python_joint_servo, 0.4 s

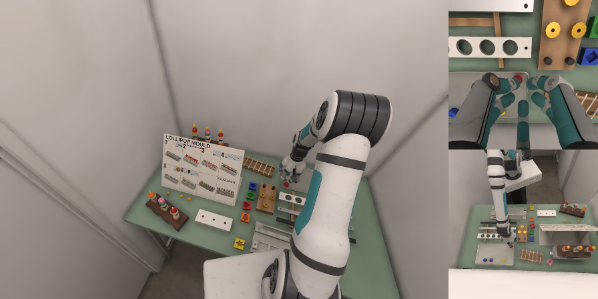R joints 26 34 108 1 37 -38, 517 -221 117, 0 1 -100, 98 20 0, 27, tips 0 -22 147, 20 -6 147, 13 17 146, -13 18 146, -21 -7 146. Torso joints 780. Base. Camera 23 174 878, 69 -10 -72, -14 -99 0
arm.servo_j([0.454, 0.597, 1.893, 0.011, 0.652, -0.661])
arm.gripper.move(0.027)
arm.move_thumb(0.000, -0.022, 0.147)
arm.move_index(0.020, -0.006, 0.147)
arm.move_middle(0.013, 0.017, 0.146)
arm.move_ring(-0.013, 0.018, 0.146)
arm.move_little(-0.021, -0.007, 0.146)
torso.move(0.780)
base.move(0.000, 0.000, 0.000)

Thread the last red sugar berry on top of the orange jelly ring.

arm.servo_j([0.481, 0.751, 1.769, 0.006, 0.615, -0.685])
arm.move_index(0.020, -0.007, 0.146)
arm.move_little(-0.021, -0.006, 0.146)
